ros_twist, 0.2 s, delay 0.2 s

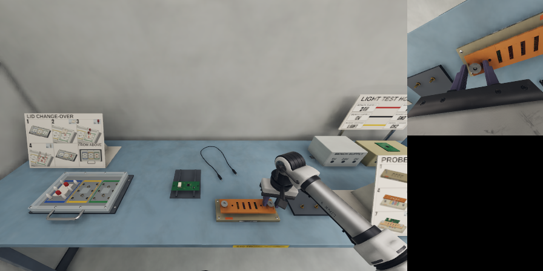R 581 -259 59, 0 0 -100, 13 99 0, 35. Base. Camera 258 2 609, 82 2 -57, 2 -100 0

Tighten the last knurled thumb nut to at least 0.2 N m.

twist: {linear: {x: 0.000, y: 0.000, z: 0.000}, angular: {x: -0.01, y: 0.02, z: 2.18}}
gripper: {position: 0.035}
cmd_vel: {linear: {x: 0.000, y: 0.000}, angular: {z: 0.00}}
